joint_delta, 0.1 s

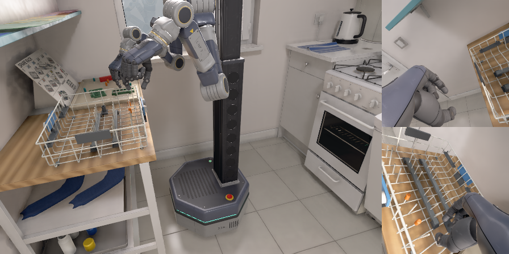R joints -15 10 -13 114 8 -87 -7, 405 -6 969, 0 0 -100, 80 60 0, 13, tips 15 27 125, 15 67 125, 6 43 74, -10 40 66, -22 40 59. L joints 91 28 -36 128 45 -102 -7, 344 421 1097, 17 0 -98, -95 -26 -17, 17, tips 15 -24 124, 15 -69 125, 6 -43 75, -10 -41 66, -21 -40 59. Torso joints 672. Base. Camera 339 1112 1328, -19 -85 -50, -97 25 -6

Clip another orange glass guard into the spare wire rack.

R544492535519505485483501t500500500i500501500m500500500r500501500l500500500 L500500500500500500500499t500500500m500499501r500500500l500500500 B500500500
